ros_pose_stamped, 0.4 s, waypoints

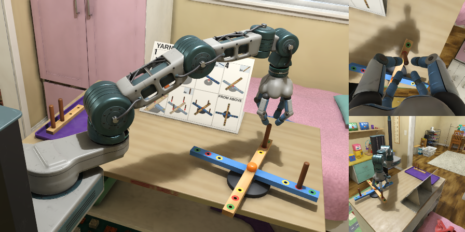R 553 -508 181, 4 -8 -100, -53 -85 4, 36, tips 0 -28 157, 27 0 157, 0 27 157, -27 0 158. Base. Camera -529 -485 773, 82 24 -51, 32 -95 7
pose: {position: {x: 0.5533, y: -0.5083, z: 0.1813}, orientation: {x: 0.961, y: -0.272, z: 0.030, w: 0.032}}
gripper: {position: 0.0358}
thumb: {thumb_x: 0.0000, thumb_y: -0.0276, thumb_z: 0.1573}
index: {index_x: 0.0274, index_y: 0.0000, index_z: 0.1575}
middle: {middle_x: 0.0000, middle_y: 0.0272, middle_z: 0.1574}
ring: {ring_x: -0.0271, ring_y: 0.0000, ring_z: 0.1575}
base: {forward: 0.0000, left: 0.0000, turn_left: 0.000}

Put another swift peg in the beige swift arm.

pose: {position: {x: 0.5272, y: -0.3523, z: 0.1890}, orientation: {x: 0.987, y: -0.157, z: 0.024, w: 0.029}}
gripper: {position: 0.0356}
thumb: {thumb_x: 0.0000, thumb_y: -0.0275, thumb_z: 0.1573}
index: {index_x: 0.0278, index_y: 0.0000, index_z: 0.1576}
middle: {middle_x: 0.0000, middle_y: 0.0271, middle_z: 0.1574}
ring: {ring_x: -0.0279, ring_y: 0.0000, ring_z: 0.1573}
